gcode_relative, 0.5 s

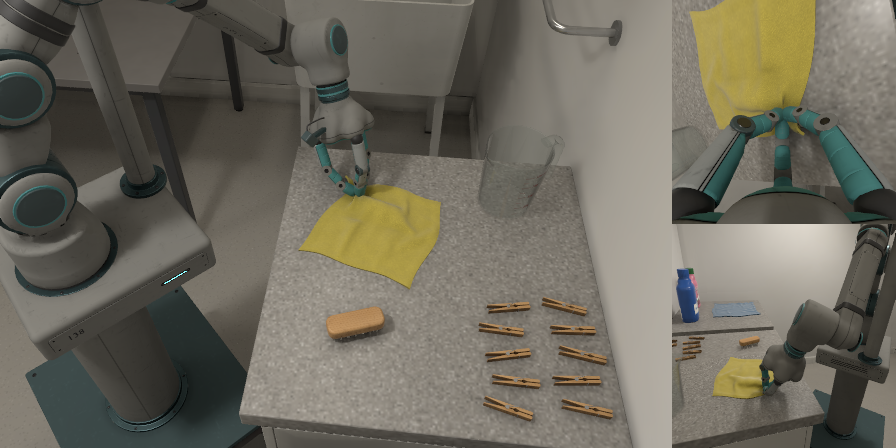R 198 516 889, 45 -7 -89, -88 14 -46, 0, tips 0 -9 181, 9 2 179, -10 3 179. Camera 796 -17 1717, -50 40 -76, 63 78 0

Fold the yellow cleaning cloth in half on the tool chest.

G91 G1 X5.6 Y-1.1 Z9.5 A0.9 B3.2 C-1.6 S7.5
M100 (thumb) 0.0 19.3 -12.5
M100 (index) -23.6 -13.2 -18.5
M100 (middle) 22.9 -13.5 -17.6
